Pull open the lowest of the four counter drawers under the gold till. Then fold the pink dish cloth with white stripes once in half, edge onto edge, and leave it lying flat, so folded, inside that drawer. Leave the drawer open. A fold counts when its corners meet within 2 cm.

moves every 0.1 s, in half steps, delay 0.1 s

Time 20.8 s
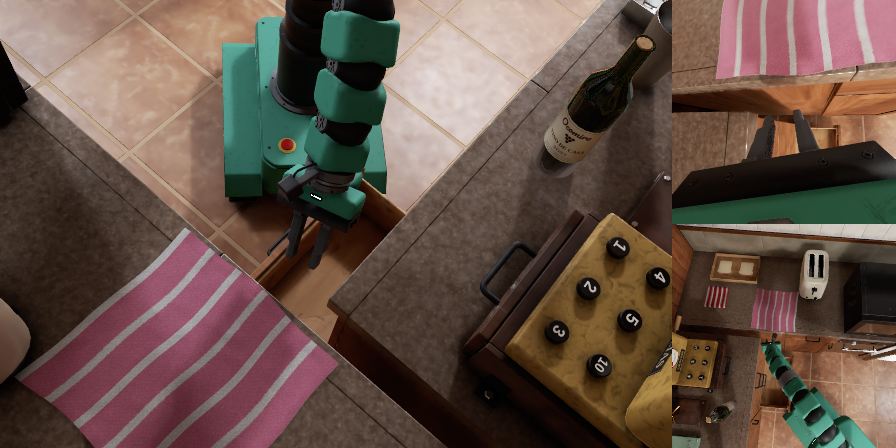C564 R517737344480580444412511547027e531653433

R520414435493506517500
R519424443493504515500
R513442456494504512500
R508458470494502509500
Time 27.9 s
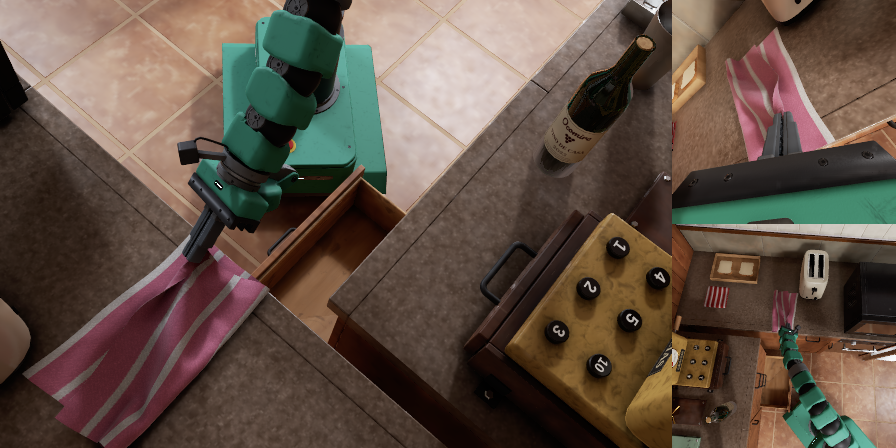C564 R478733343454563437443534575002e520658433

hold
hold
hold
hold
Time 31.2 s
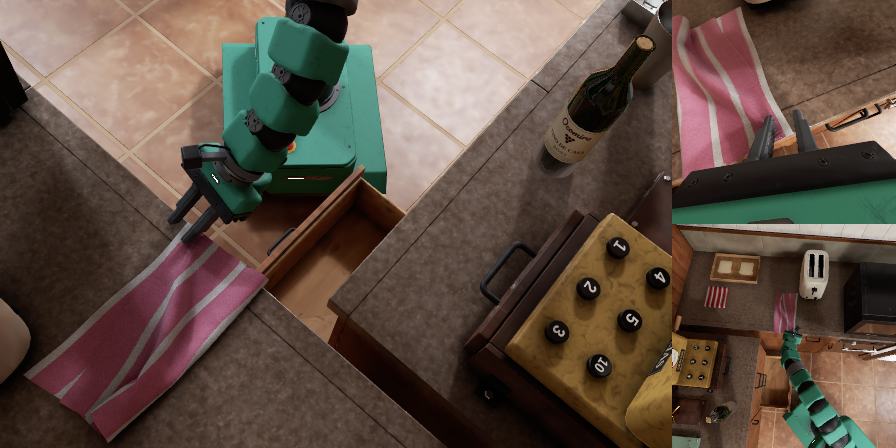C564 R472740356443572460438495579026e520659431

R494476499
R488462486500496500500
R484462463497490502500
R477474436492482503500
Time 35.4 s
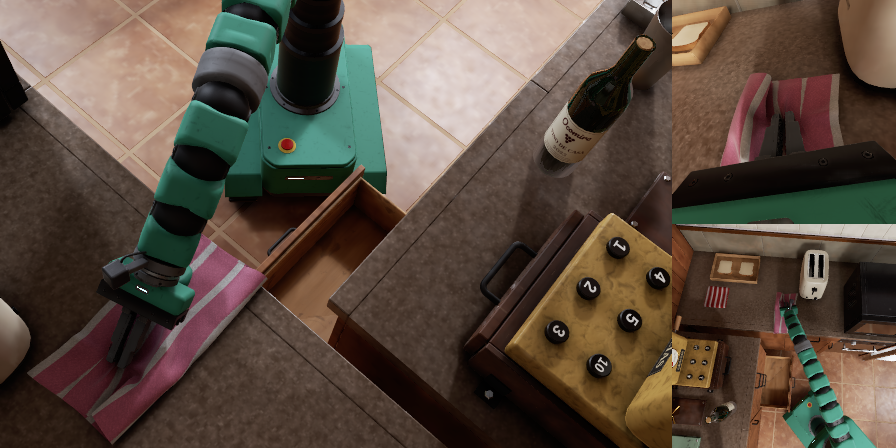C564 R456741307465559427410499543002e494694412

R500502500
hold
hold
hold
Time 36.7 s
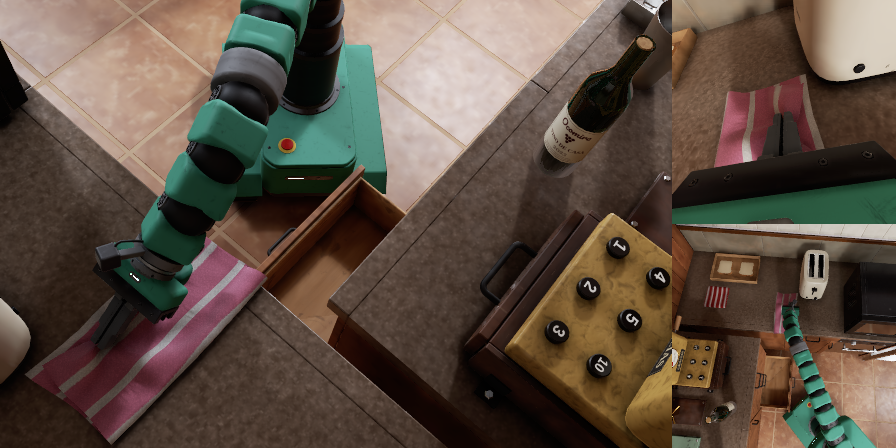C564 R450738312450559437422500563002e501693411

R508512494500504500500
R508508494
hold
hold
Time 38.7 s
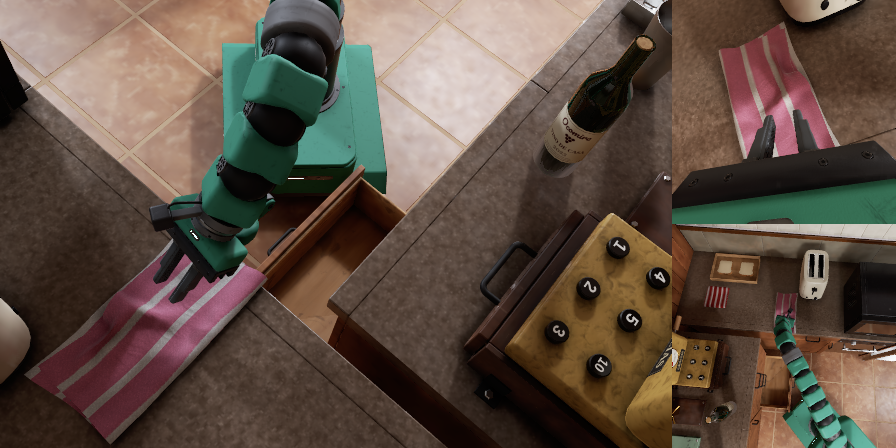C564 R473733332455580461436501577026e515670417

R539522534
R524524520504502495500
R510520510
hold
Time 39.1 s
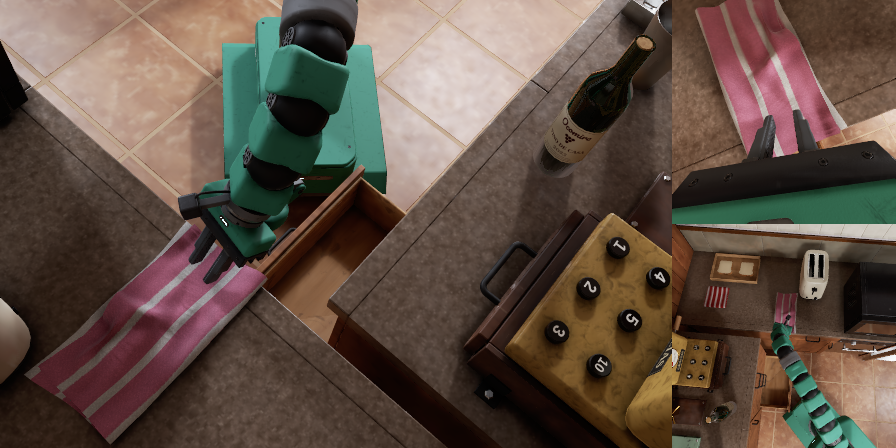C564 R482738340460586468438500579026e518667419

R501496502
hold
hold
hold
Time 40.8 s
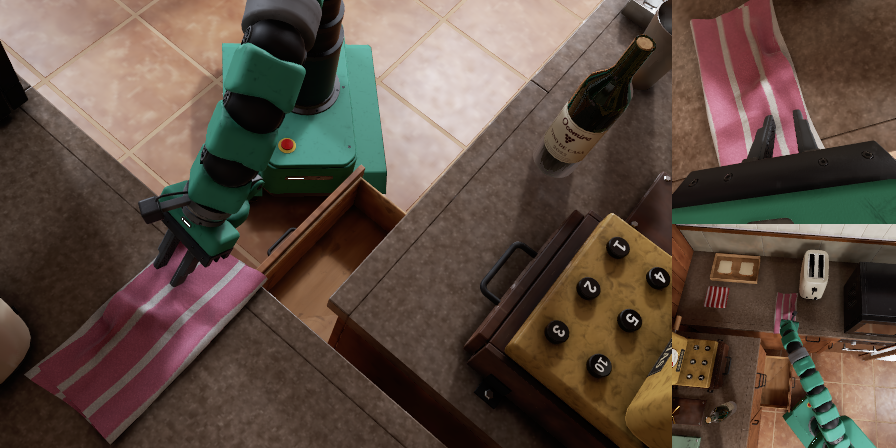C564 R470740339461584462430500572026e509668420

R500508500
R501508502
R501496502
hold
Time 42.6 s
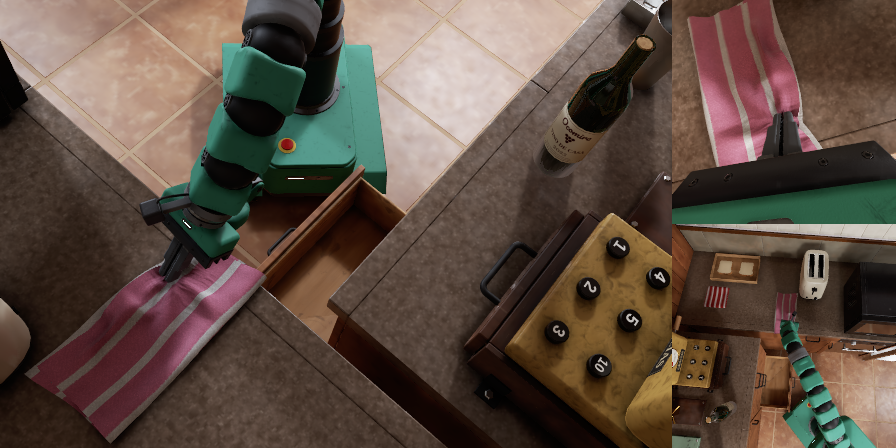C564 R470741339461584462431500572002e509669420

hold
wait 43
R498498504500496500500
R496492505500490500500
R491490509502484499500
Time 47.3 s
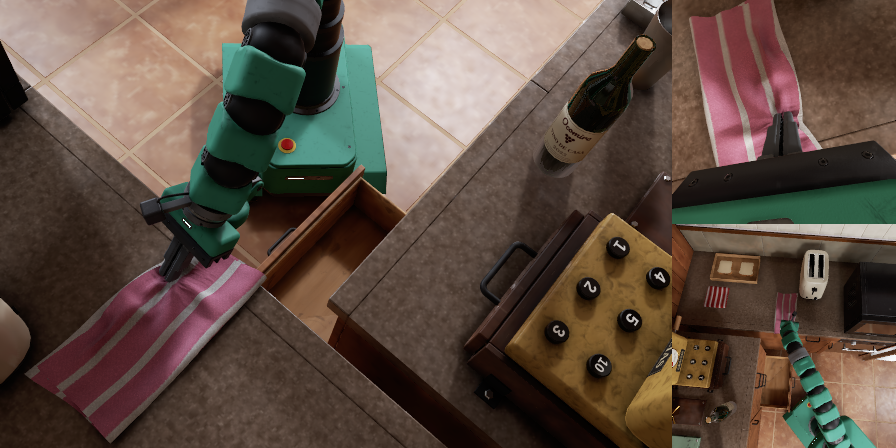C564 R470741339461584461429500570002e509668420

R490494510502480499500
R493500507499484498500
R500502503497490500500
R500500503500494500500
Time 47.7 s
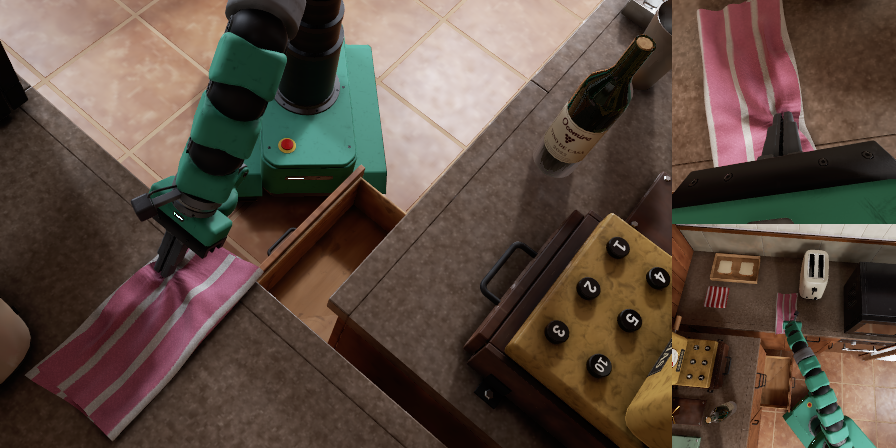C564 R468741340467584457421501562002e505665423

R500498503
hold
hold
R498498501500500500524
hold
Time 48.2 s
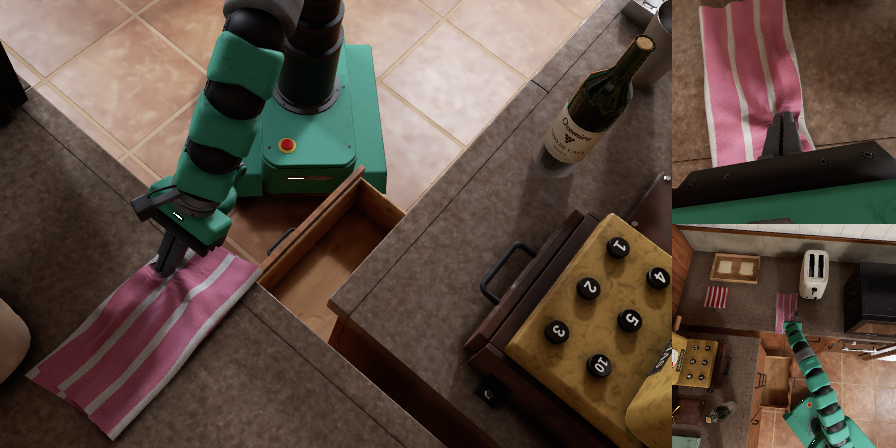C564 R468741340468584456420500560002e504665424

hold
R501498502
hold
R501484502500502500500
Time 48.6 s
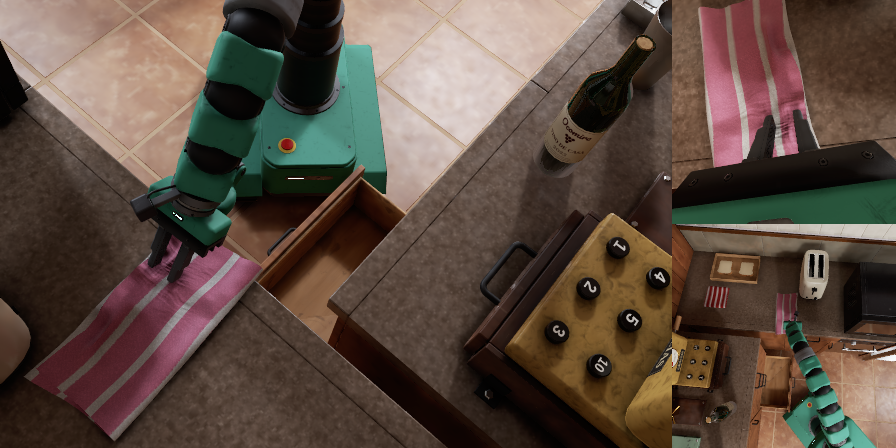C564 R468741340468584456420500560026e504665424

R506468501500504500500
R520466501502512499500
R540480501502524496500
R553494499502530496500
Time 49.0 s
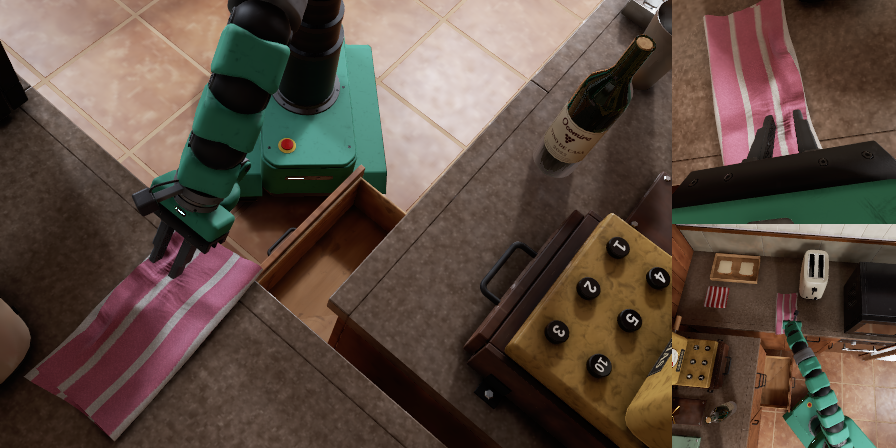C564 R470737341466584459423500563026e506663424

R551500503503530498500
R539512507503522498500
R529520509502512499500
R514518510
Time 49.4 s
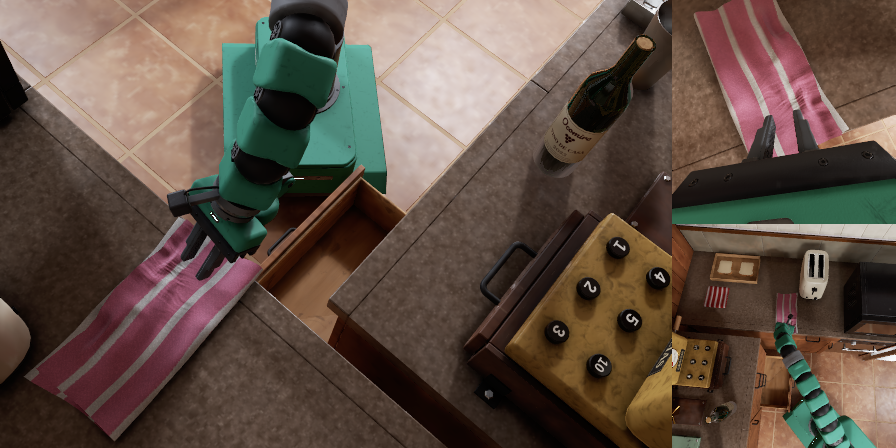C564 R480737341461586467437500578026e516665420

hold
hold
R498502501
R498506501
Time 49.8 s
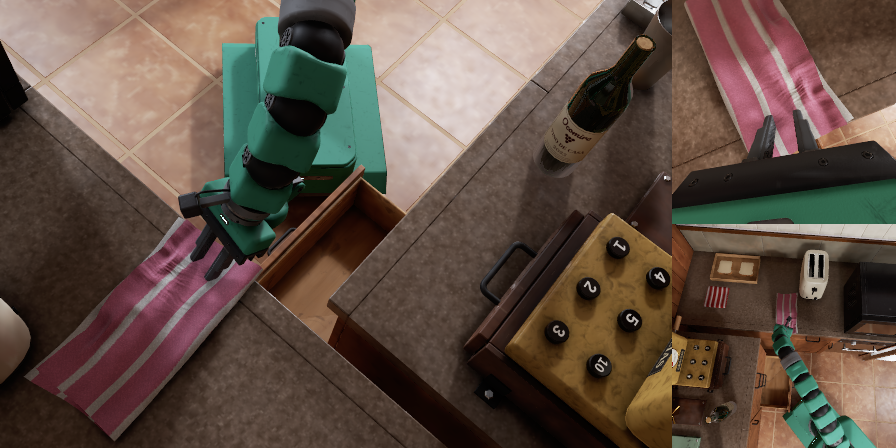C564 R482740342460586468438500579026e518666420

R498506501
R502506503
R507504510
R512504516
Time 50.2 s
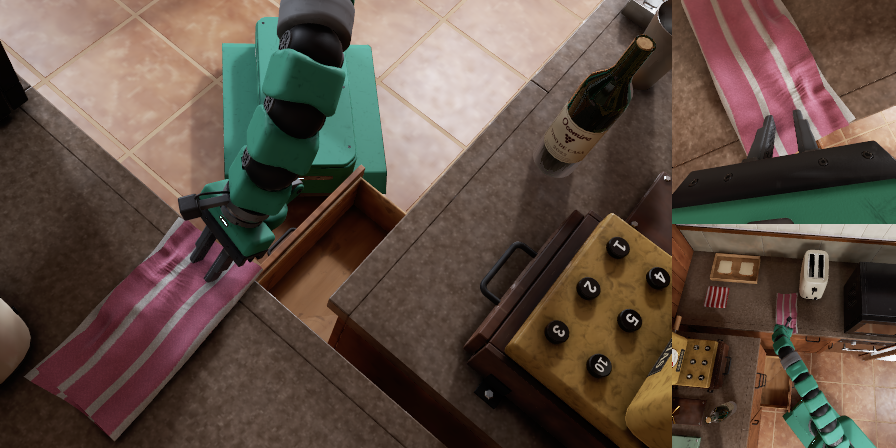C564 R482741342460586468438500579026e518667420

R514504520
R514502520
R509494513
R503486508
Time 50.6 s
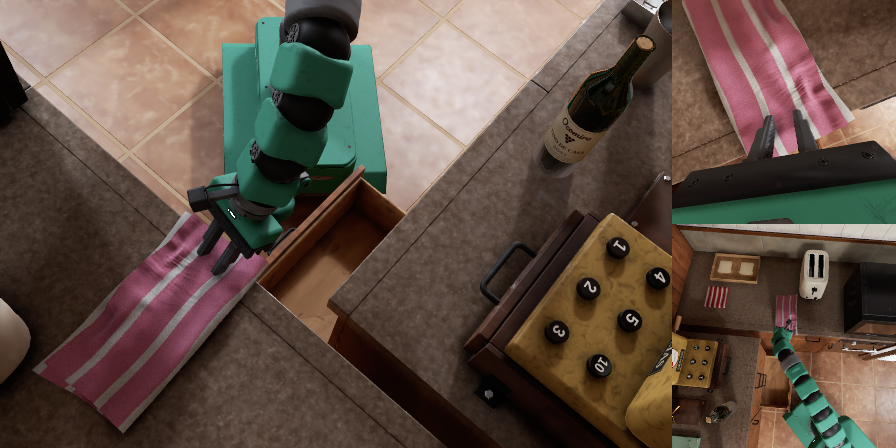C564 R484741345460586468438500579026e519664422

R500484503
hold
hold
hold
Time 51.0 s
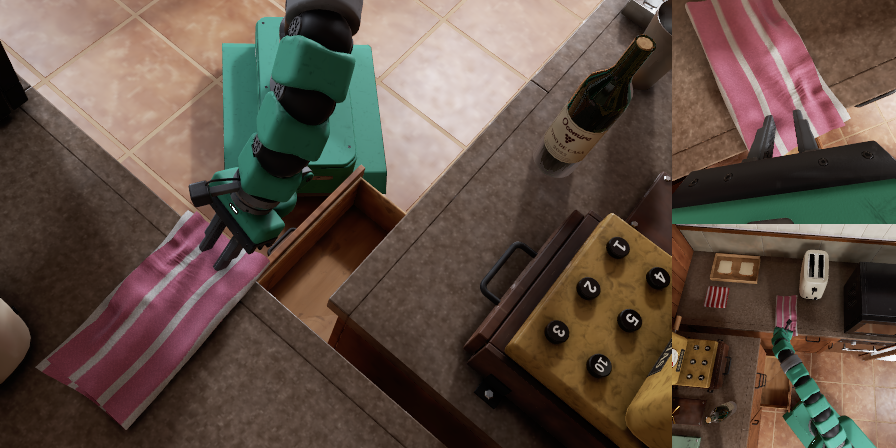C564 R485739346460586468438500579026e519662423

R502476503500500500534
R506458505499500498500
R512450514490502492500
R518460519481504487500
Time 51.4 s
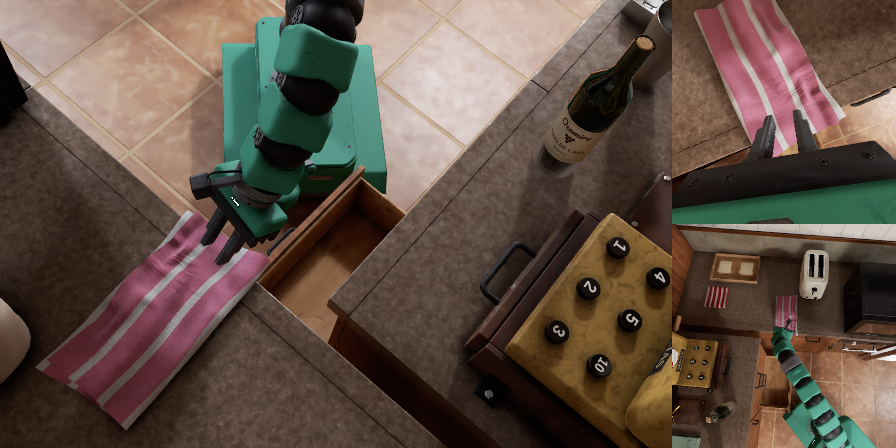C564 R486734346461586467438502579041e520659424

R520474525475504481500
R522486524471504476500
R522494524470504475500
R523496526468504476500
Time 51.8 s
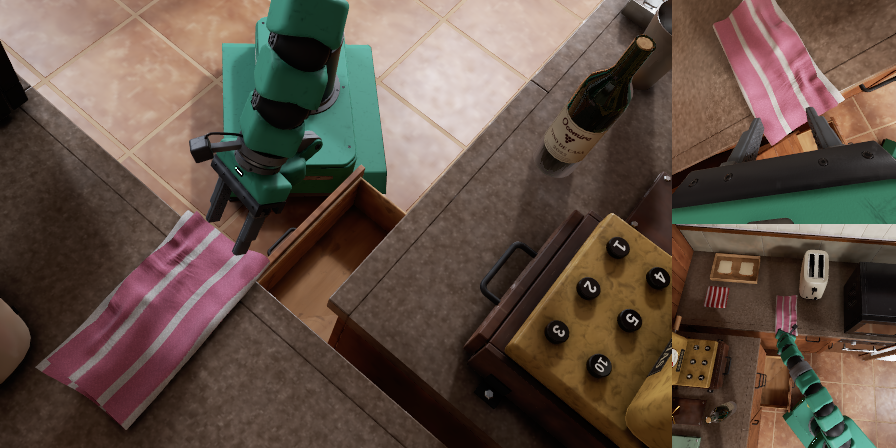C564 R490730351472583452443525578060e517649435

R520500525468506476500
R518500526470506475500
R519502523470506475500
R516502523468508476500
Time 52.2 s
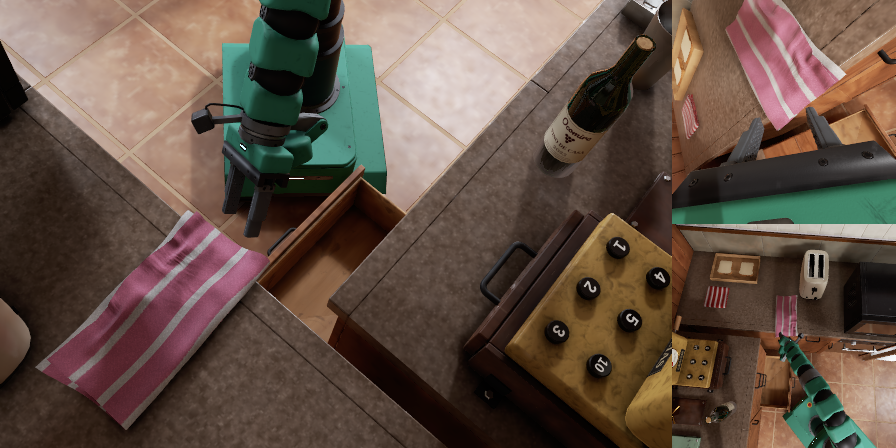C564 R495731356483574435453552572060e514645445

R515508521469508477500
R512512521469508480500
R511514519469510480500
R509514516466512480500
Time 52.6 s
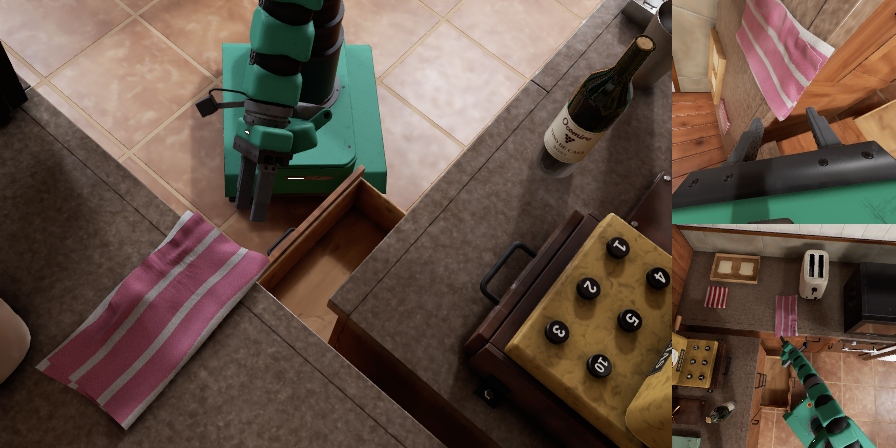C564 R498733360488559421468573560060e516647450

R506516515467512481500
R505518514467512484500
R502518510466514487500
R501520512466516487500e512562479
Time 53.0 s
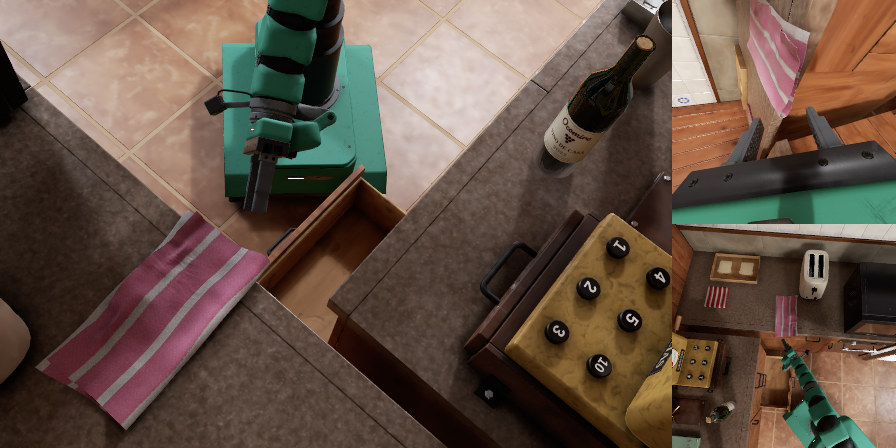C564 R499737363486540409483589542060e520656450

R499518508466516490500e504566475
R493522505465516493500
R491522501467516494500
R488520496465518495500
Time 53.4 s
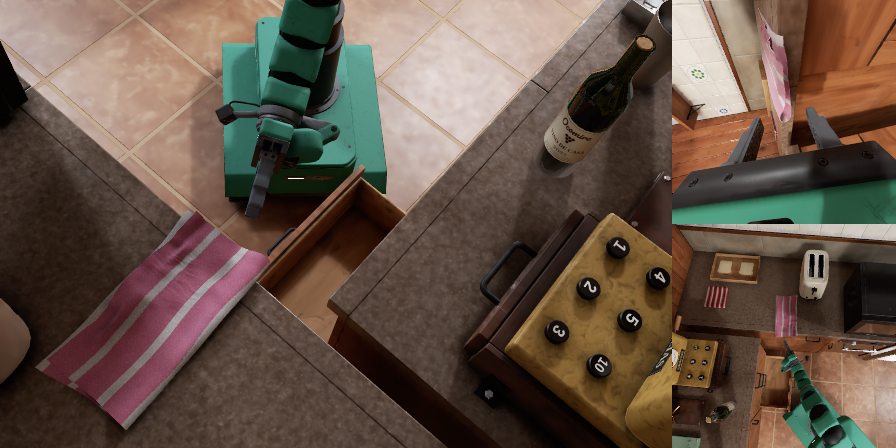C564 R498741365477518404494598520060e522670445

R484520492466518497500
R479518488467516499500
R476510483473512500500
R477506474480510499500
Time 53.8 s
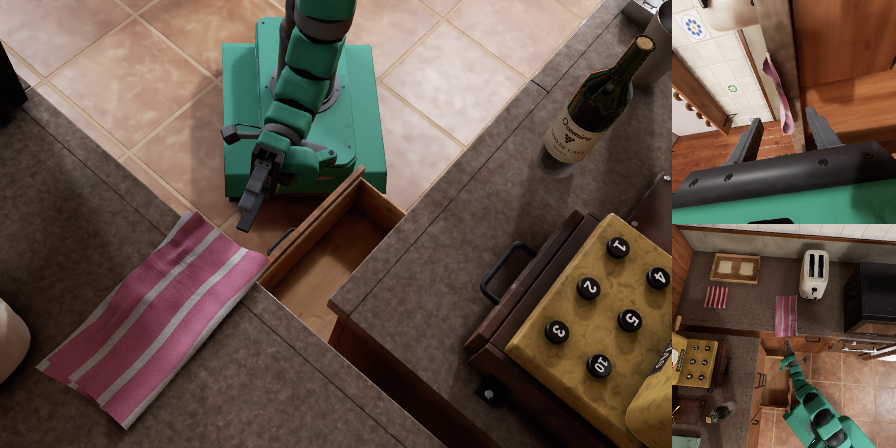C564 R494745362466497406497600498060e522687438

R479496466
R484490460496502501500
R486490463
R488492469
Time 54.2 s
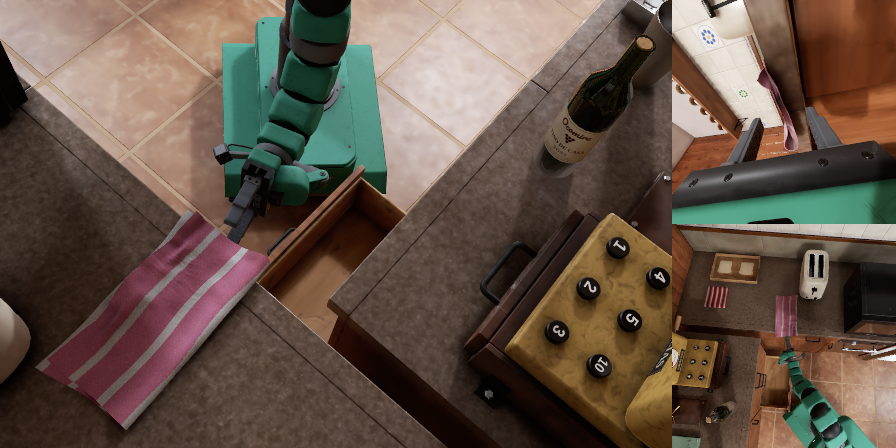C564 R490745355462490408496599490060e520693433

R491492480
hold
hold
hold
hold
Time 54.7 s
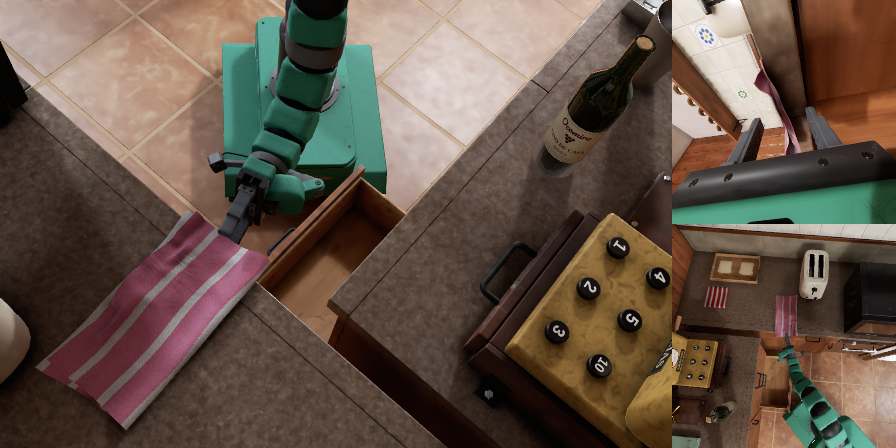C564 R488744351463490408496599490060e519694431

hold
R501496502500500500460
R502496503500500500460
R502494503500500500460
R501494502500500500473
R501492502
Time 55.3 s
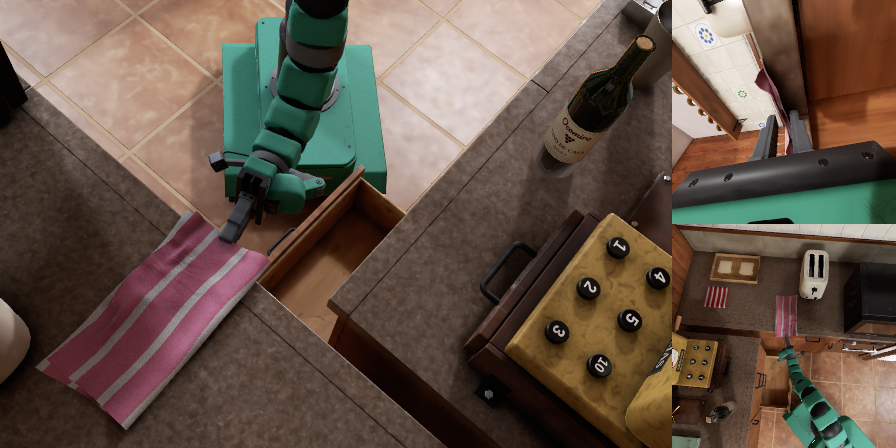C564 R489744352463490408496599491018e519693431

R501490504
R501478504
R502468503502500499500
R501458502505500497500
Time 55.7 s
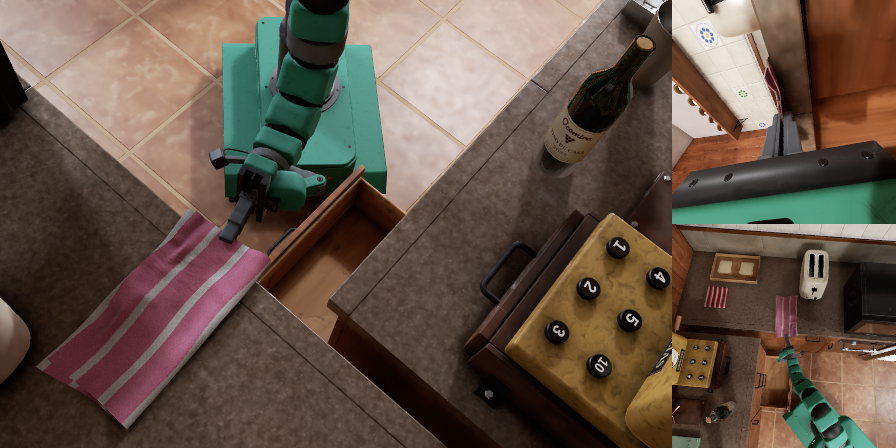C564 R489742352463490408496600491003e519691432

R500454500509500496500
R498448497515500494500
R498446497521500492500e496414532
R497434495525500490500e493398542
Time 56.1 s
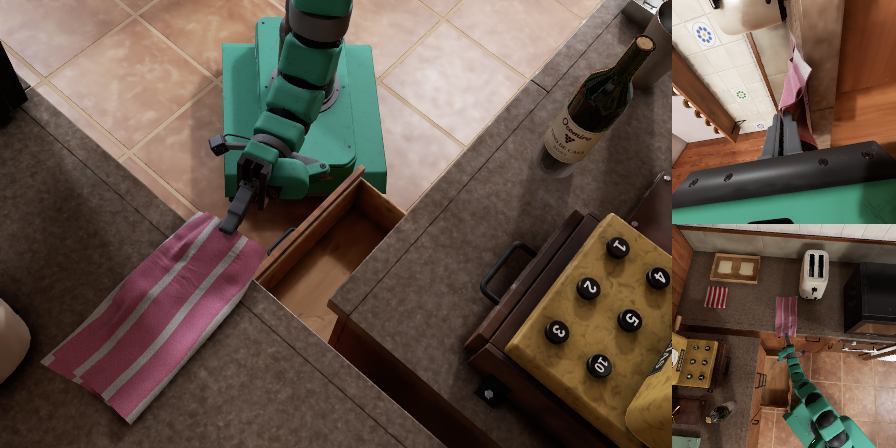C564 R489734352462496407499600496003e520679436

R498424497530500486500
R498414497532500487500
R498412501535500487500
R498406501534500486500
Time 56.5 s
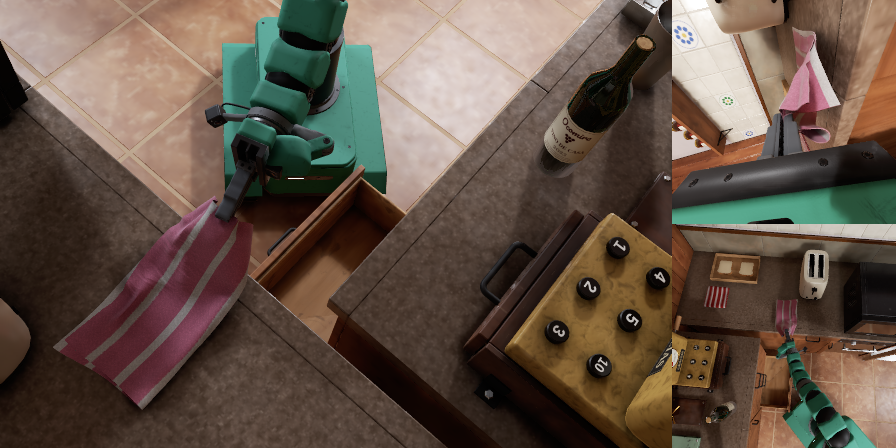C564 R489720351463516409507599514003e520657446

R501408502530500486500
R504424502523500491500
R507442500515498494500
R504446499511498495500
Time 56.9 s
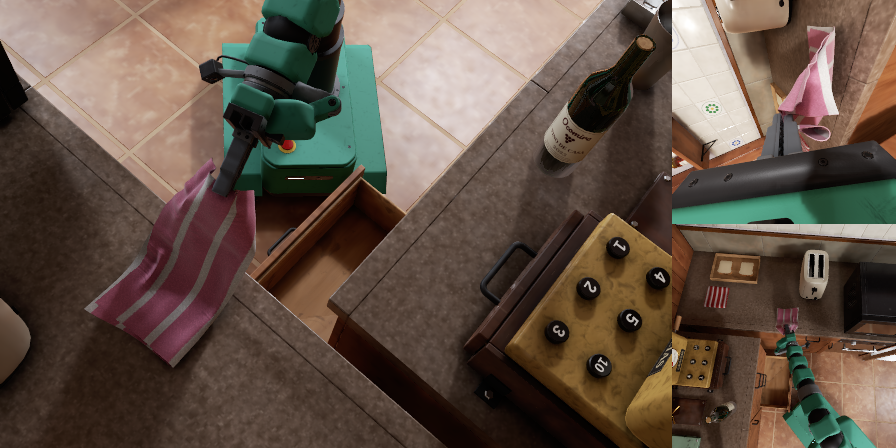C564 R489700351465541416516591538003e529640454

R504446502513498494500
R508434501516498491500e508484511
R508418504519500492500e488466511
R509406506520500491500e471456508
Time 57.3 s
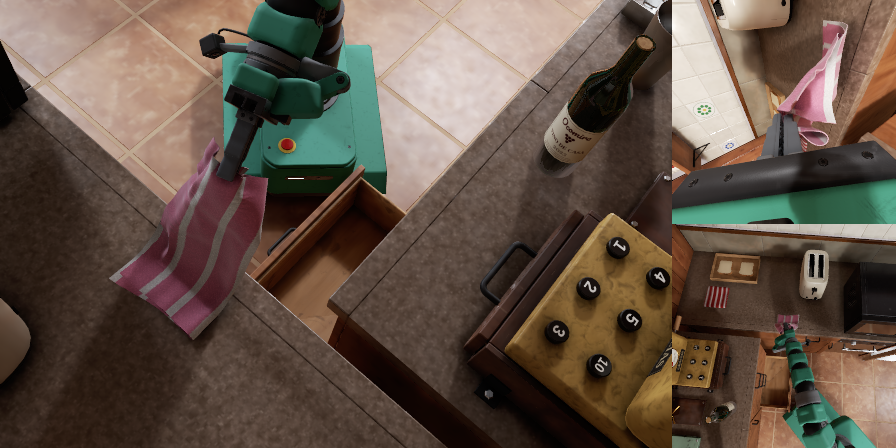C564 R491690351467549419519587545003e535638457

R513408508520498491500e463452504
R533432519518498490500
R555458530514500492500
R570498534
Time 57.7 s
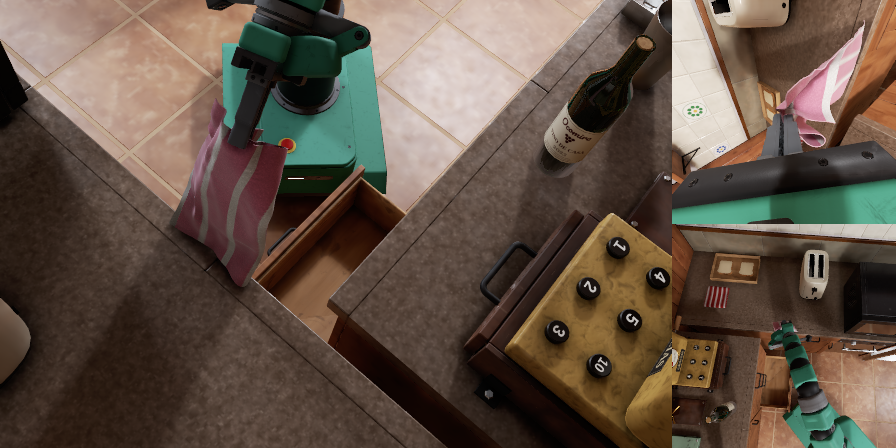C564 R496672354472564429524577559003e531629459

R567538533503502498500
R554566525500502497500
R542584522500502497500
R524592513499504496500
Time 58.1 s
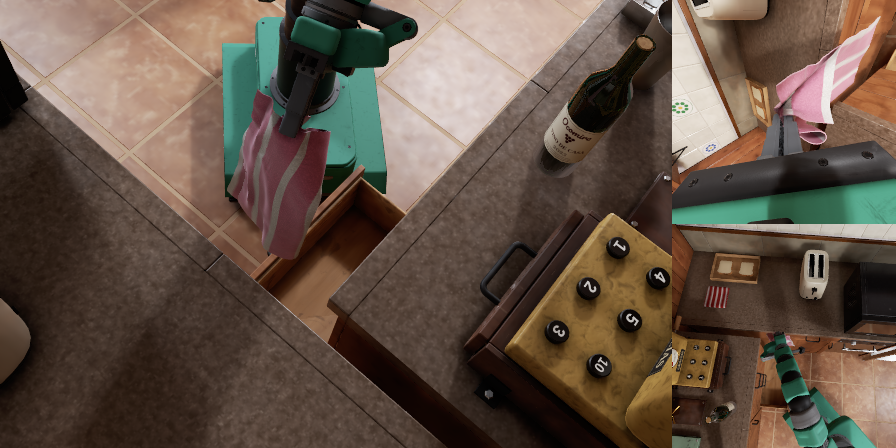C564 R510679361473567431526574562003e543630464

R507602507499504496500
R500608503499504496500
R501604502497504495500
R501606502497504495500
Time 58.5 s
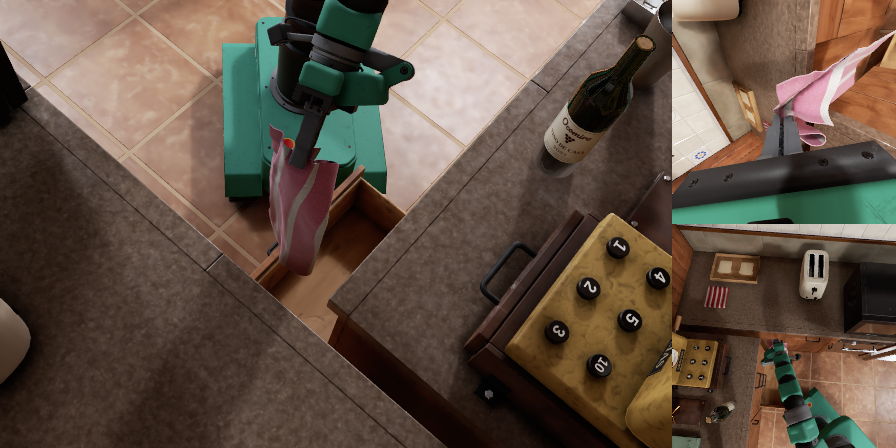C564 R513701362473567431530574561003e548638462

R500608503498504497500
R502606503498504497500
R505608504498504497500
R505608504498504494500
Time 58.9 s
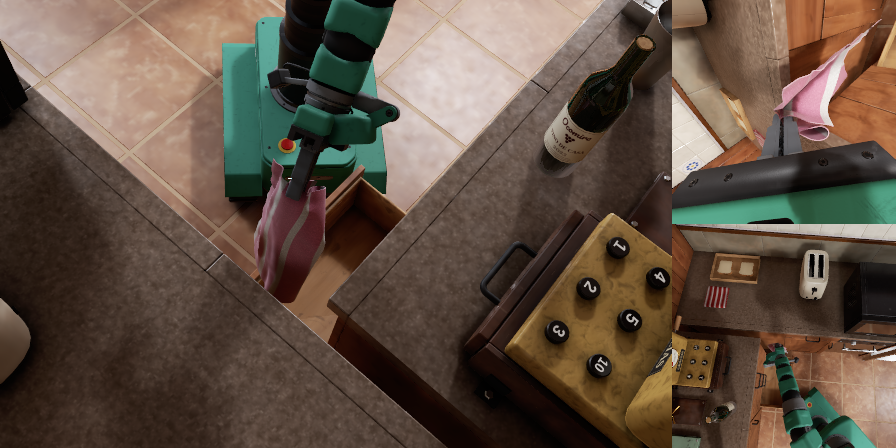C564 R513724362473567430534574558003e548647455

R508606504498504494500
R508606504499504496500e483556455
R511604505499504496500e479558453
R511608505501502494500e474562452
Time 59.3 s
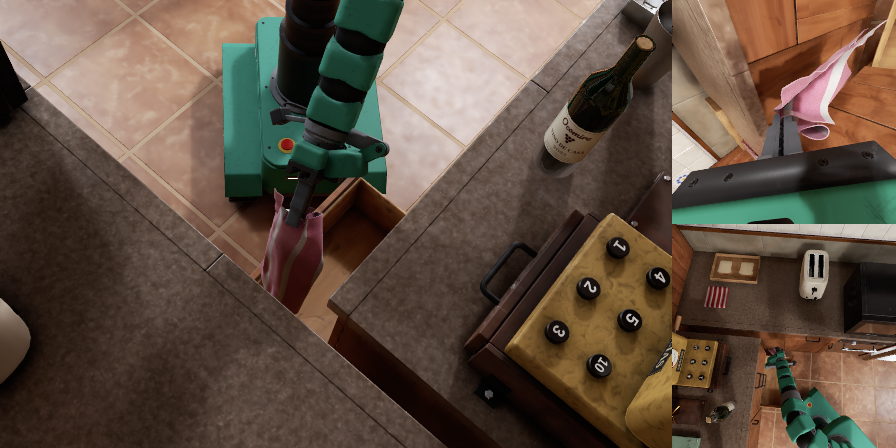C564 R514745363474567430538574556003e546659446

R513606505500502493500
R513606505499502491500
R516606506498500490500
R521608505498500490500
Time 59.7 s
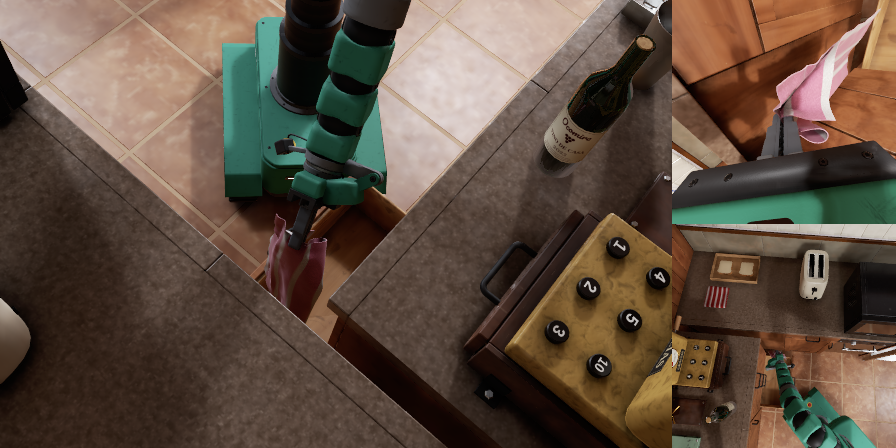C564 R517771363475568431543572555003e541673436

R524604503498500490500
R524598503498500490500
R522584499498498490500
R520572501499498491500
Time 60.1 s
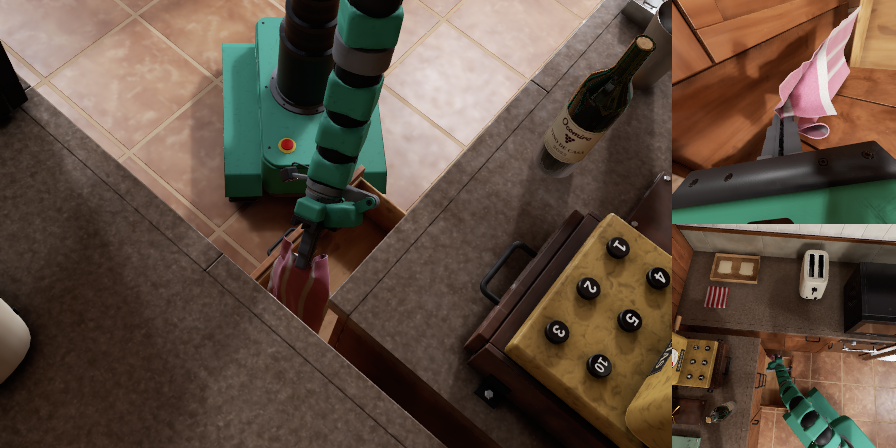C564 R521794364480569430548569554003e537692429

R519556499497500492500
R516540498
R510526498498500497500
R506514501
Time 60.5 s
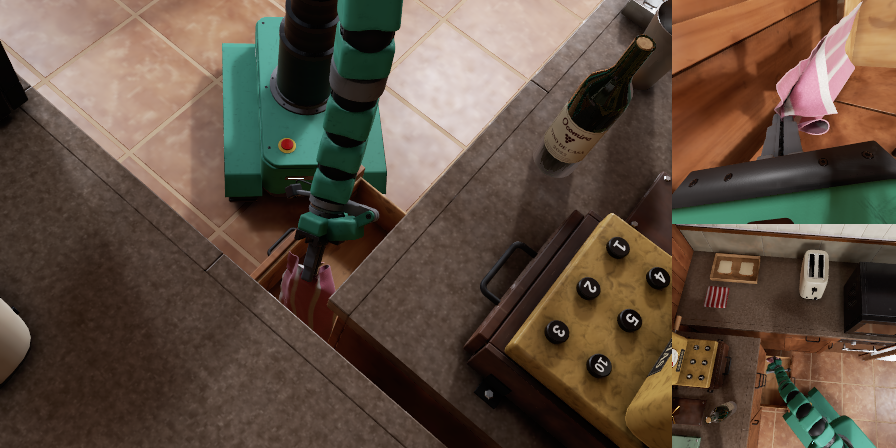C564 R525808363483568429551568553003e538704425

hold
hold
hold
hold
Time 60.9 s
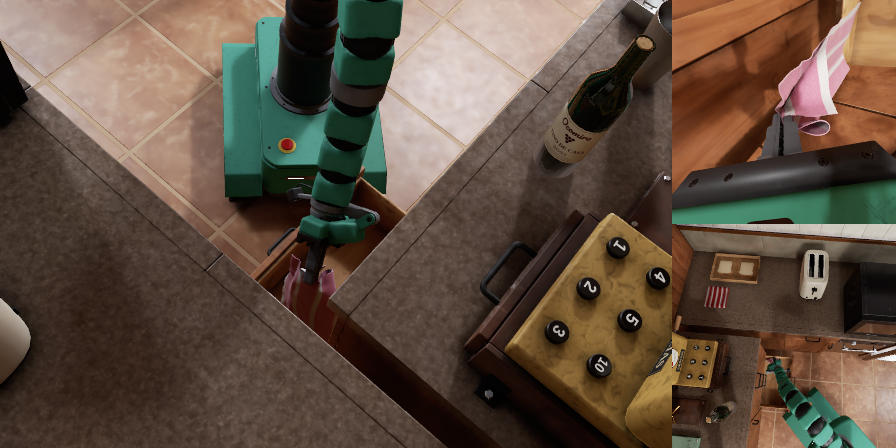C564 R526810363484568429551568553003e538706425

hold
hold
hold
hold
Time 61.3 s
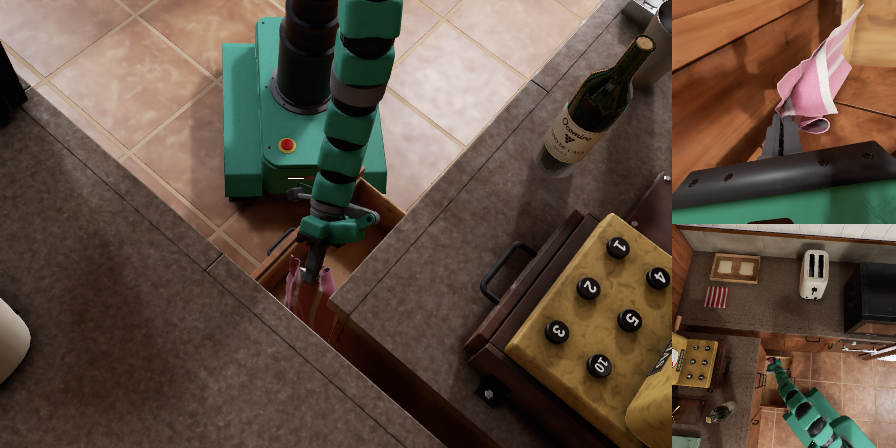C564 R526810363484568429551567553003e538706425

hold
hold
hold
hold
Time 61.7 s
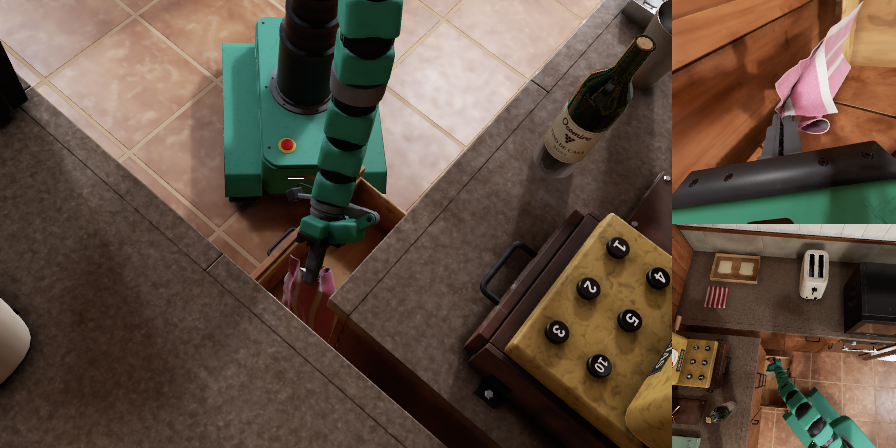C564 R526810363484568429551567553003e538706425

hold
hold
hold
hold
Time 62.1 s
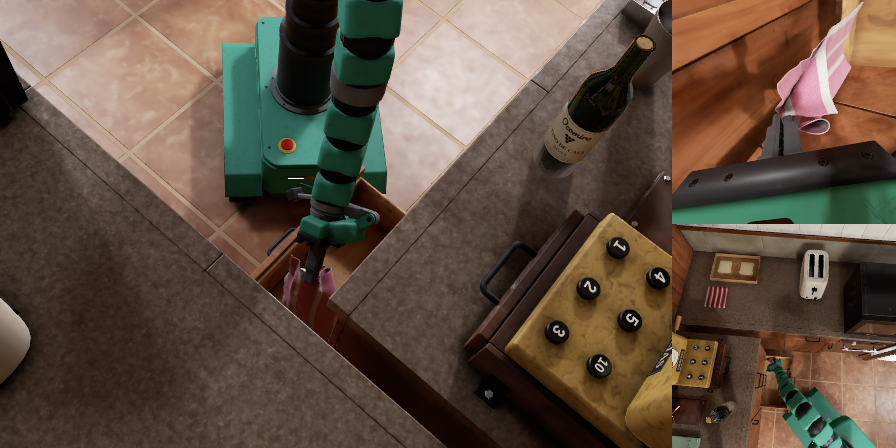C564 R526810363484568429551567553003e538706425

hold
hold
hold
hold
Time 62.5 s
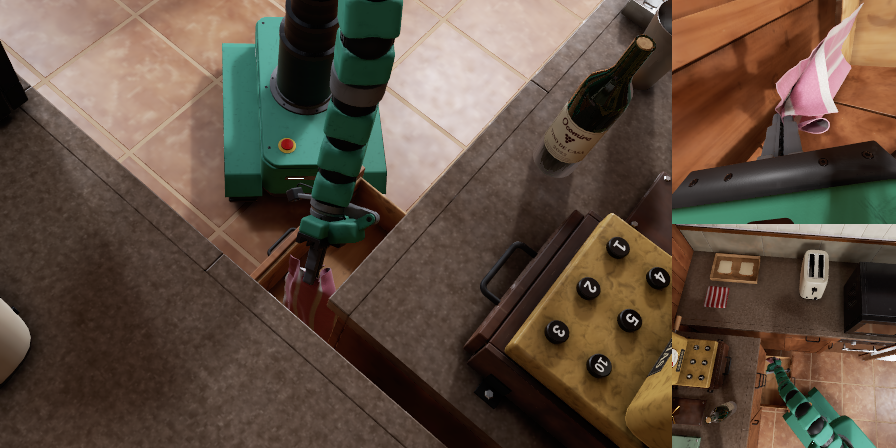C564 R526810363484568429551567553003e538706425

hold
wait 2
R500502500
R500510500
R500522503
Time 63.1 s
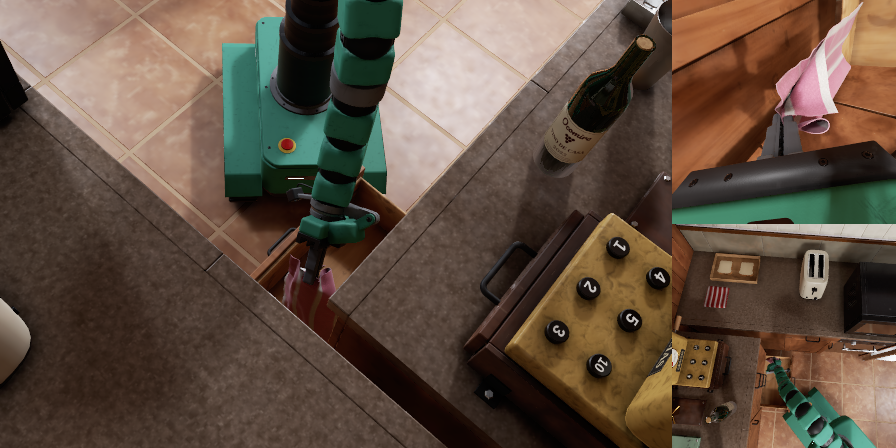C564 R526810363484568429551567553003e538707425

R500518503499500498500
Re488510504
hold
hold
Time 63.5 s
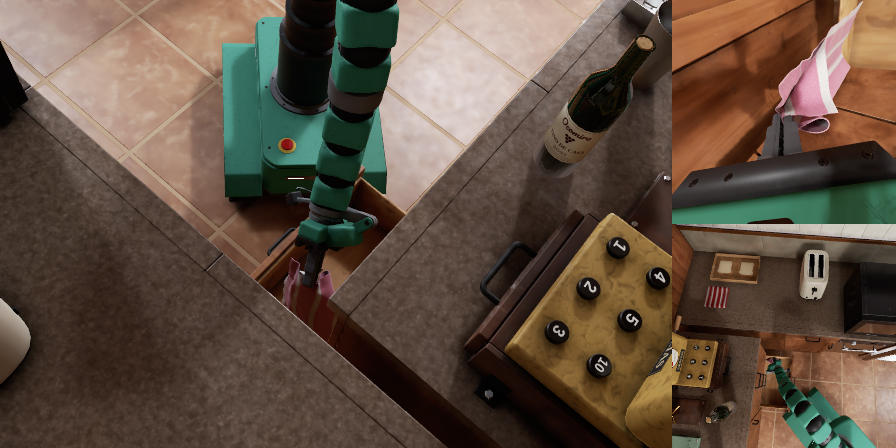C564 R526814364484568429552567553003e537710424

hold
hold
hold
hold
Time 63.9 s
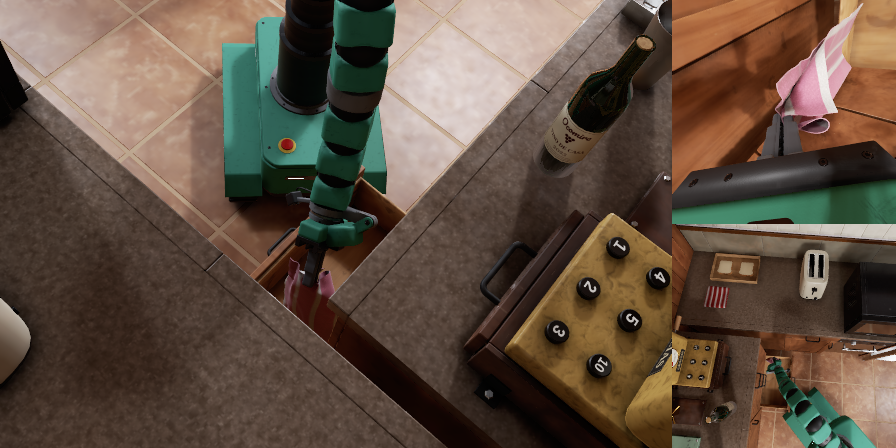C564 R526814363484568429552567553003e536710424

hold
hold
hold
hold
hold
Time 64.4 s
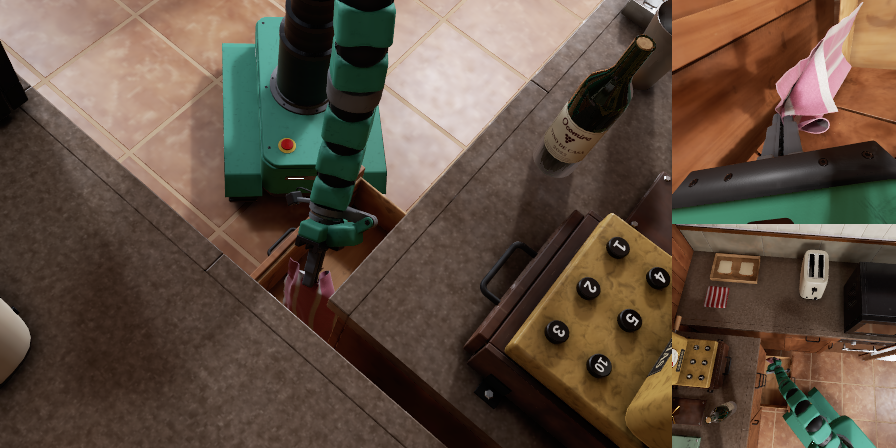C564 R526814363484568429552567553003e536710424

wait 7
R500500500
R500508500
R500520503e499522498
R500530503e500536500
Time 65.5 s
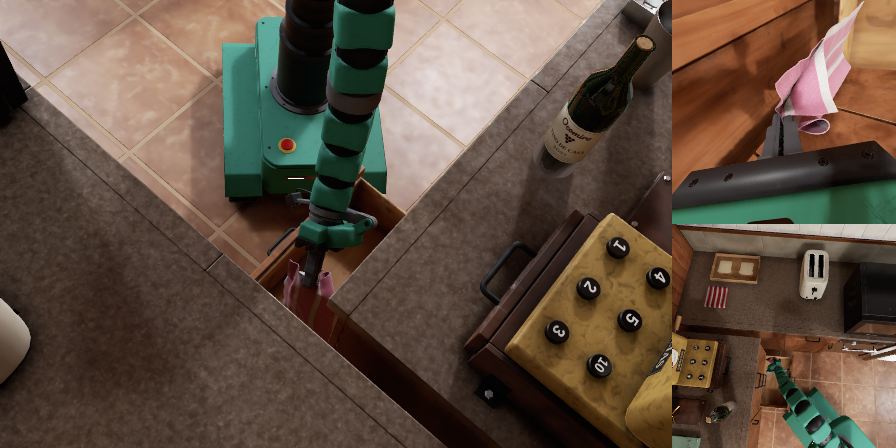C564 R526816363484568429552567553003e536711424

R500538500
R500528497
Re491516501
Re491506504
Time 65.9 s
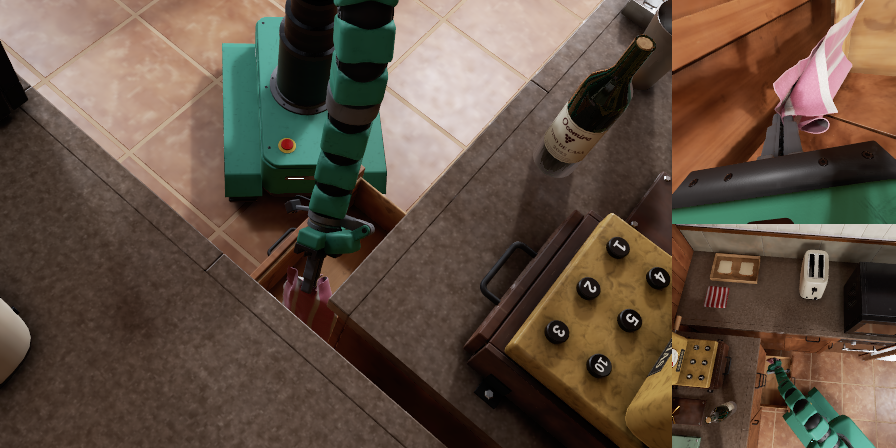C564 R526823363484568429552567553003e537718424

Re493502505
Re493502505
Re493502505
Re493502505
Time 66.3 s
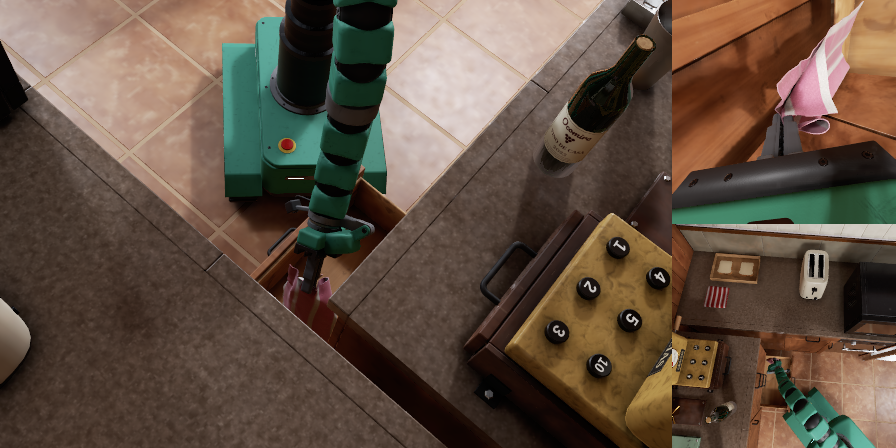C564 R526823364484568429552567553003e537719424

Re493502505
Re493502505
Re493502505
Re493502505
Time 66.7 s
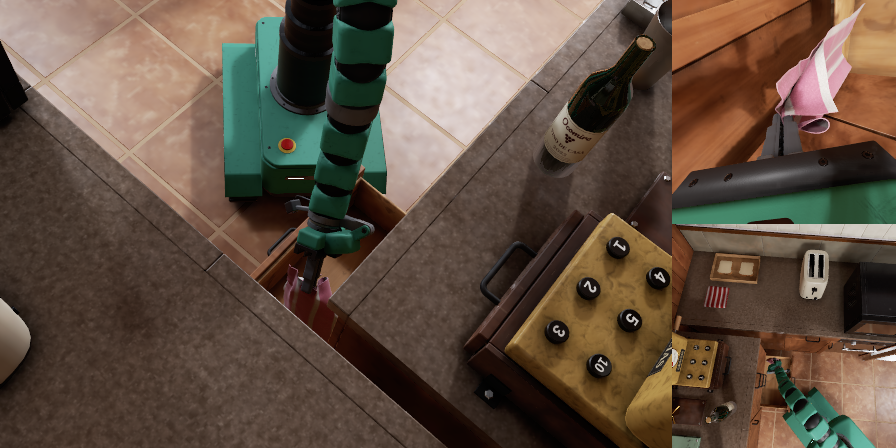C564 R526823364484568429552567553003e537719424

Re493502505
R500496500e493502505
Re493502505
hold
